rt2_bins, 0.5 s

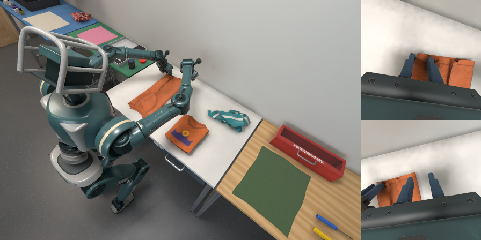R 712 -99 888, 50 16 -85, 9 -99 -13, 34. L 707 86 826, 48 -3 -87, 4 -100 6, 29. Base. Camera -128 -610 1690, 51 33 -80, 63 -77 9

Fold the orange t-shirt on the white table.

0 128 128 128 128 128 128 176 128 128 125 128 128 128 189 128 128 128
